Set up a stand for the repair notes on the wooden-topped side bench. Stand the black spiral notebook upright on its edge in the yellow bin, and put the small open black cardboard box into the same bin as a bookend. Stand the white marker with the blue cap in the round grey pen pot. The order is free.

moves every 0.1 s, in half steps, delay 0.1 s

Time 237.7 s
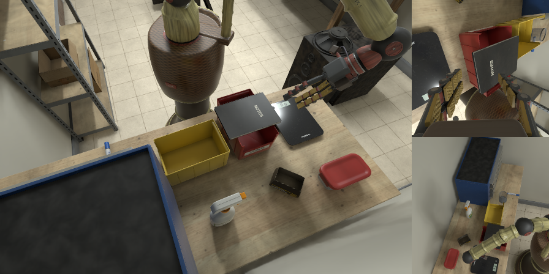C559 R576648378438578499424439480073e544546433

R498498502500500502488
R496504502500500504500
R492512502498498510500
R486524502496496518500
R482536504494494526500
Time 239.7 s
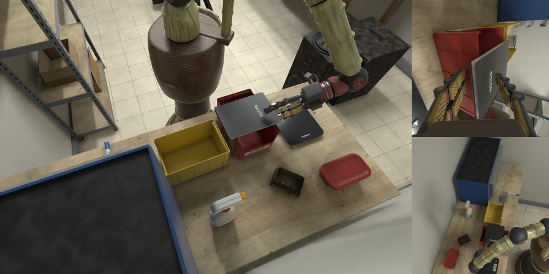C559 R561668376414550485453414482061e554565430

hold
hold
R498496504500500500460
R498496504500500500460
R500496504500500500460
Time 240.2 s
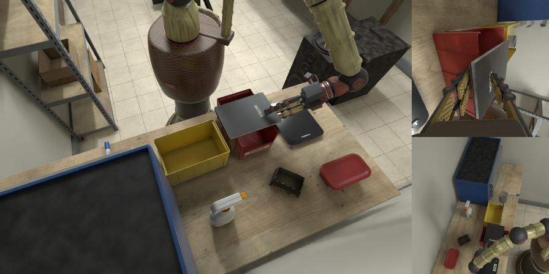C559 R561667376415550486453414481033e554565430

R500496504500500500467
hold
hold
hold
hold
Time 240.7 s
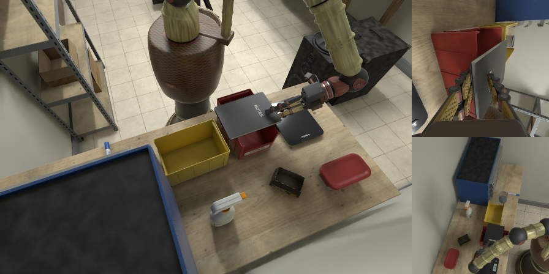C559 R561667376413548485455412482029e554566430

R502496504
R504486504
R504470504
R502458504
R496450502
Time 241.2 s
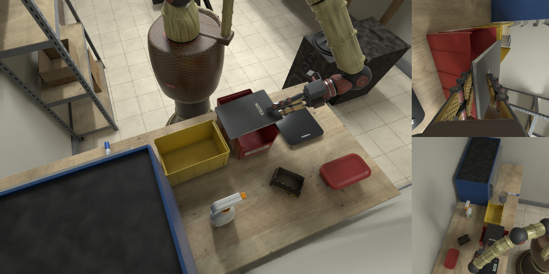C559 R561661376413547485455412483022e553563431

R488446500
R484444498
R484440498
R490432502
R498424504502500494500
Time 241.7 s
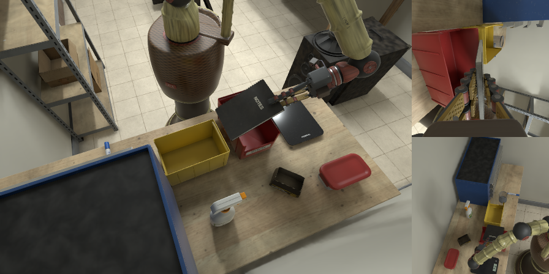C559 R558646375414549485454413482013e547551433

R500430506
R500452504
R500476502
hold
hold
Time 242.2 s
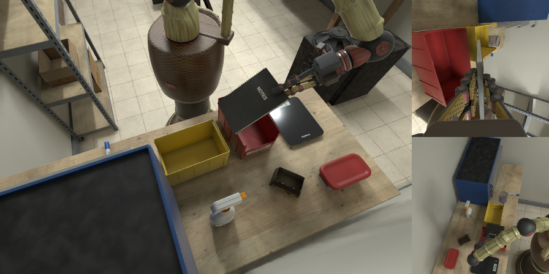C559 R558636375415551486452414481013e544545435

hold
R498494506
R498494506500500504500
R494490502502498502500
R490486494508496500500
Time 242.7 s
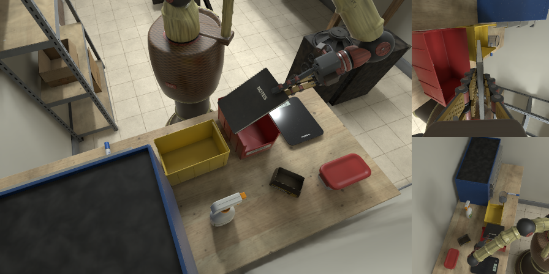C559 R558636375415550485453414480013e544545436

R476476488516490494500
R458464479528484491500
R446454473536478489500
R441450469540474487500
R441452467540470485500
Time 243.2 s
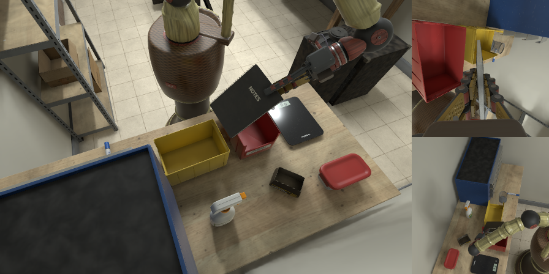C559 R549629369422561487450427454013e534535436

R445454469538468485500
R445458471538468485500
R443460469536466485500
R441464467534464485500
R441466467534460485500
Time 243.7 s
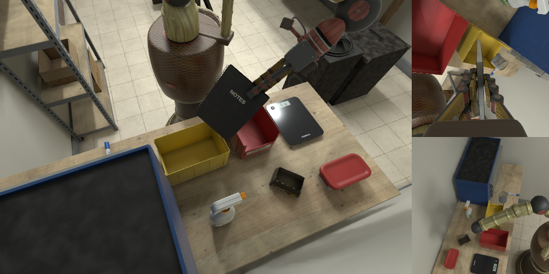C559 R533619359438578490460458418013e514521438

R443470467532460483500
R445476467528460483500
R445480465526458482500
R443484465526456482500
R441488463524456482500
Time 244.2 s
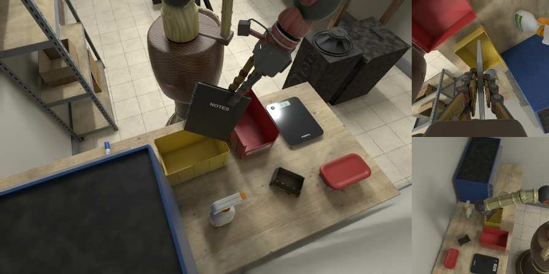C559 R516614347460591495496493400012e496513439

R441494461520454480500
R443498461518456480500
R445500461514460484500
R455500467510466488500
R468500479506476492500
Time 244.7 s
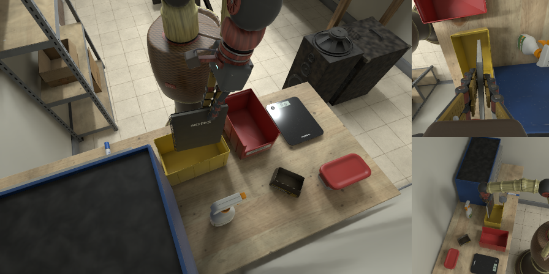C559 R501615335479598499534507406012e486514434

R482498490502488496500
R492496498500496500500
hold
hold
R500506502500500500500
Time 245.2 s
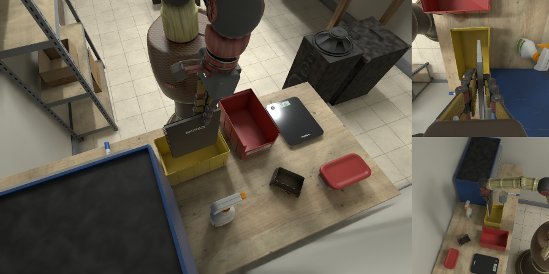C559 R499615333480598499539507408012e485514433

R502520500502500500500
R502542496
R504562492502500502500
R506576494504500502500
R508580496504500502500
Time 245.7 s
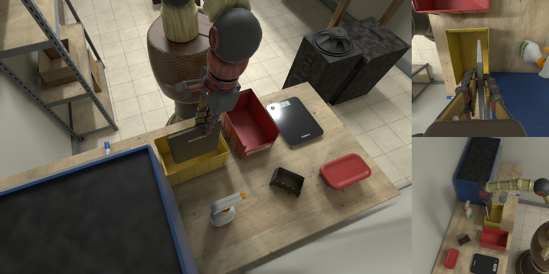C559 R501630331480598502539510408012e487519425

R506574498502500502500
R504564498502500502500
R502548498
R502536496
R502524496
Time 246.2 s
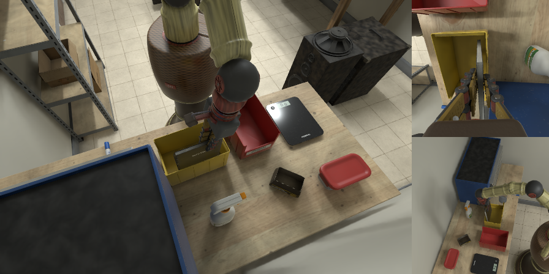C559 R502647329479598504539512409012e490527417

R502520498
R500512498
R500508500500500500527
hold
hold
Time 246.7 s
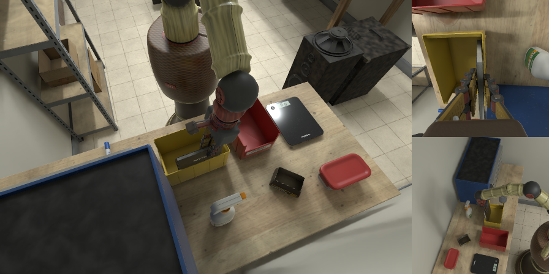C559 R503652328479598504539512409012e491529414

hold
hold
hold
hold
hold
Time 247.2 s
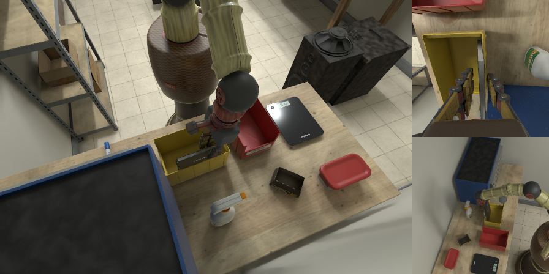C559 R503652328479598504539512409036e491529414

hold
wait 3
R500488504
R504476502
R514460502
R524452502500500500540
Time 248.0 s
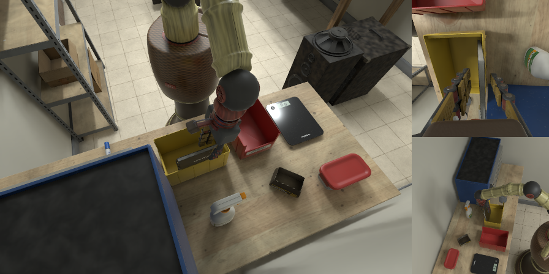C559 R503649328479598504539512409040e491528416

R542456499500500500540
R560472495502498498540
R578500491504492496540
R588522490504488494540
R592534488506480490540
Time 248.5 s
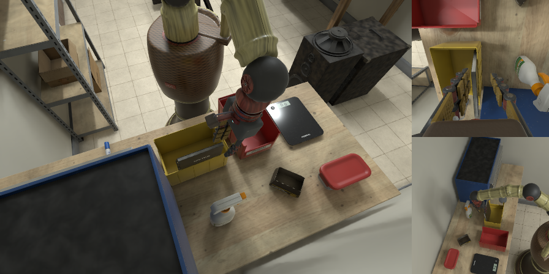C559 R520643326481598505542513410048e499532413

R592536486508472486540
R590540486508468482540
R590544486508466480540
R586548486508466480540
R584554484506466480540
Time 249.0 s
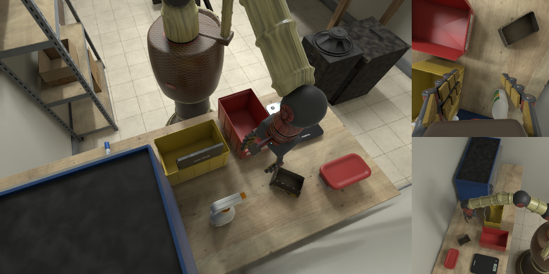C559 R545655322491599510567513427092e509546403

R582558479506466480536
R580558477504468480500
R572554479502472480500
R562544483502476484500
R542530489500484488500
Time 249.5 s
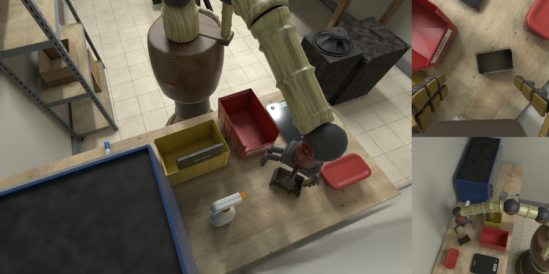C559 R568671315503599516586505450132e518568394

R524518494498492492500
R508506500
hold
hold
hold
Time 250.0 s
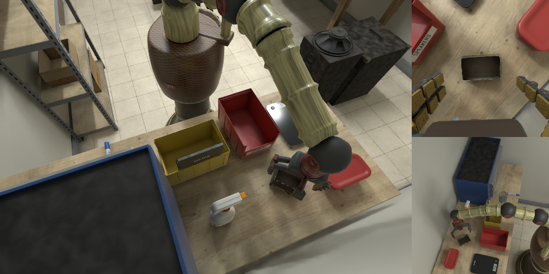C559 R573675314507599516589501455132e519571393

R500504504
R502514506
R504530510
R506542514500502500500
R506552518
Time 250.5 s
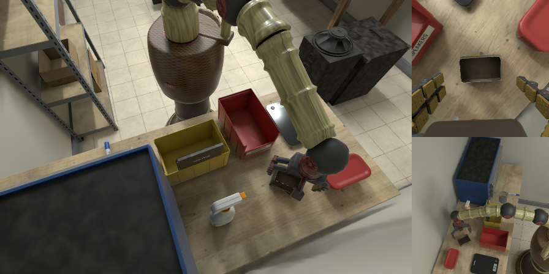C559 R573681315507599516589501455132e520574392

R506552516
R504546514
R502538512
R500528510
R500520508
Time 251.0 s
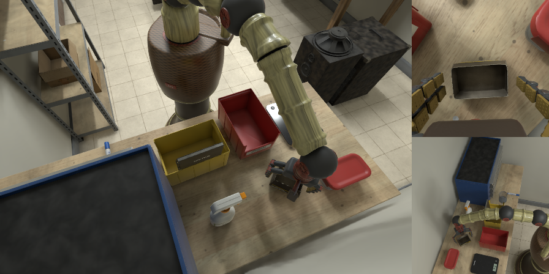C559 R575694318507598516589501454132e522580392

R500512508
R500506506500502500500
R500500504
hold
R498496504498500498468
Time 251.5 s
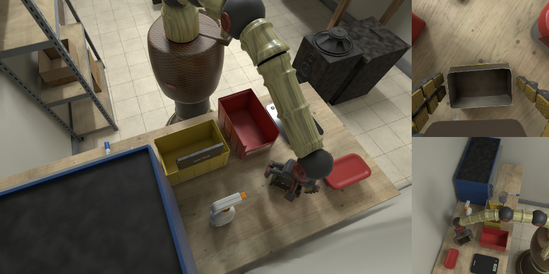C559 R575697318507598516588501453132e523581391

hold
R498494504500500500500
hold
R498496502
hold
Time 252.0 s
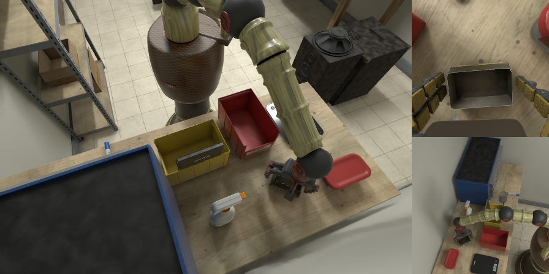C559 R575697318507598516588501453127e523581391

hold
hold
hold
hold
R498494504
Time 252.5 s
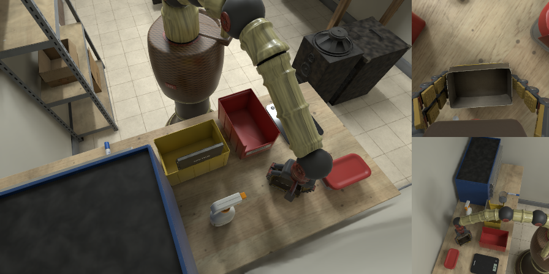C559 R575697318507598516588501453112e522581391

R498482502
R496464498
R496434494
R492416494
R494428496
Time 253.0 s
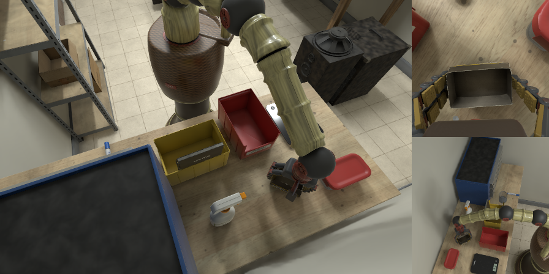C559 R575689317507599516588501453112e521575393

R496452496
R498478498
R500488500
hold
hold
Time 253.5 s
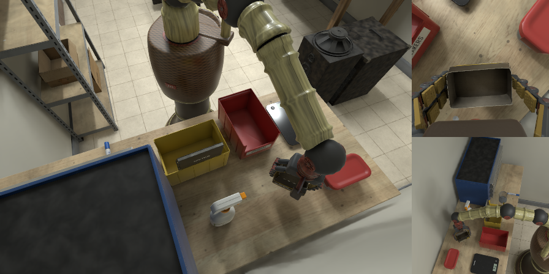C559 R574682315507598516588501453112e520574393

hold
hold
R498492506
R498490506
hold
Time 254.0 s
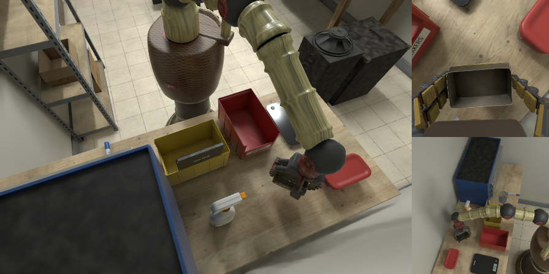C559 R574682316507598516588501453112e520573393

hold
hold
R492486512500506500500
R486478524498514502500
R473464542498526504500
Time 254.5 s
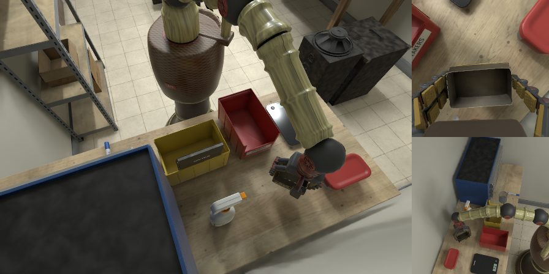C559 R573681317508599515587501450112e519568395

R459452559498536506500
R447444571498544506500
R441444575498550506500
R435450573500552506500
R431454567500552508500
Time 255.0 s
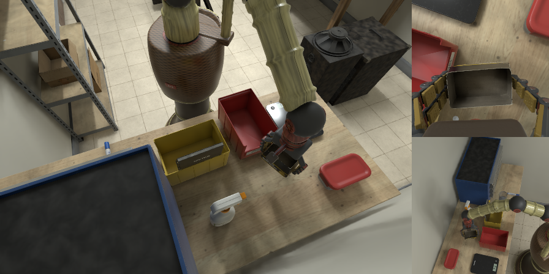C559 R560669334509599508560502420105e510541410

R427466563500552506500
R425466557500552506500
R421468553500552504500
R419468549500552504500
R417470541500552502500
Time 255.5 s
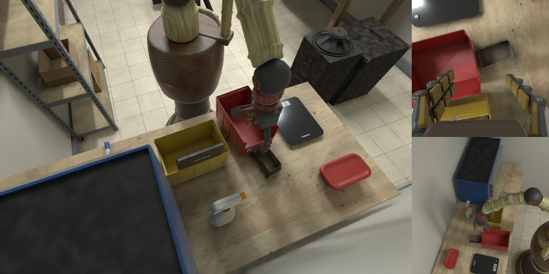C559 R539660349508600502514501401100e497524426

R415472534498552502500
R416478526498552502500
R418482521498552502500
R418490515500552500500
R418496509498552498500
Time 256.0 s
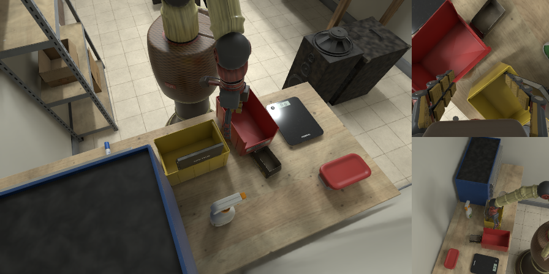C559 R517654357508600496465499406100e485516437

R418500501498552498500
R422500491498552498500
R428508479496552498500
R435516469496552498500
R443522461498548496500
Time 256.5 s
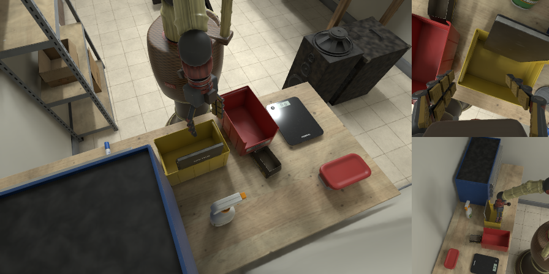C559 R496656354508599489424499435100e478515437

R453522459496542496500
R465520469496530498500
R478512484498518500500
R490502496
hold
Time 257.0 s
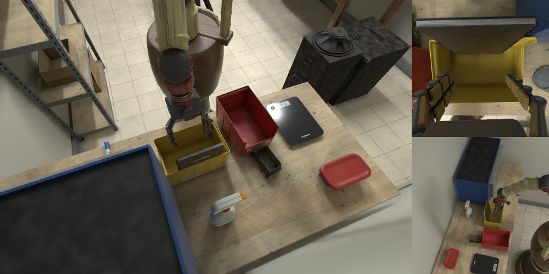C559 R486662345507599486408501460100e475519430

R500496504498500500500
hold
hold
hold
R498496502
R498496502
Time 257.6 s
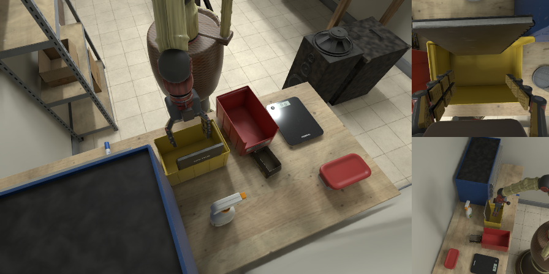C559 R486662345507599485408501461100e475519431

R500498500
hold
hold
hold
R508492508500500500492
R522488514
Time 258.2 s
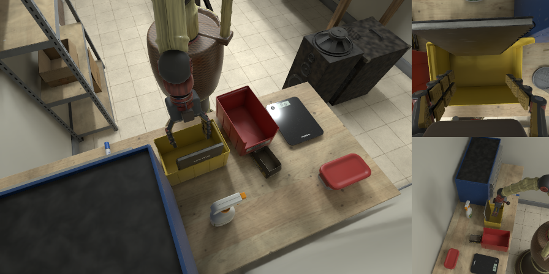C559 R486662345507599485408501461100e475519431

R548484521
R570478527
R586476528502498500500
R596476524504496500500
R600482512506496502500
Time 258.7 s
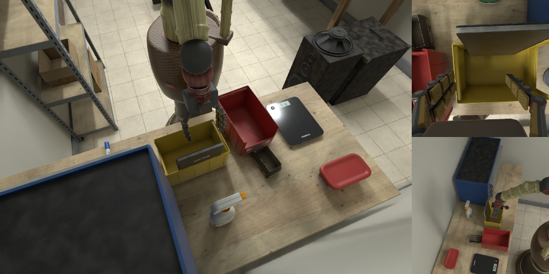C559 R503657351506599486408500460100e483516436

R604488504506494502500
R604498494508494502500
R604504484508494502500
R596518478508494502500
R591528472508492500500
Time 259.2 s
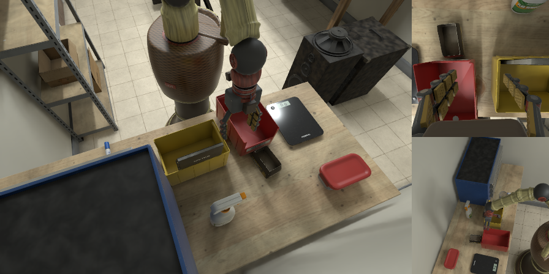C559 R532657349503600493411499455092e498523428

R587538468506492500500
R583544465506494500500
R571550469506496500500
R558546475504496500500
R538534483502496500500
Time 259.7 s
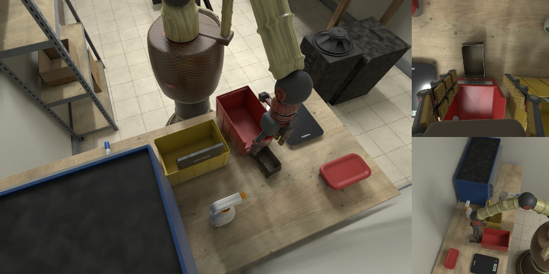C559 R554669339500600500413501451092e512540414

R520518490
R506504496
R500498502
hold
hold
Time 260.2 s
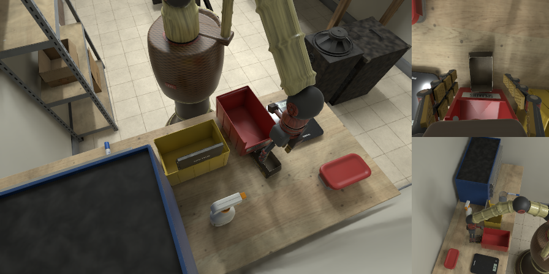C559 R559673337500600501414501449092e515543412

hold
hold
R498504504
R496514504
R494530504500502500500
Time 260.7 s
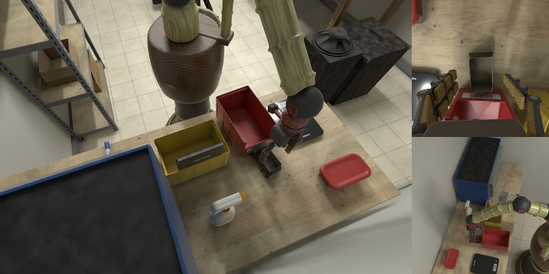C559 R559675337501600501414501449092e515544411

R496542504500504500500
R496554506500504500500
R496554508500504500500
R494544508
R494534506
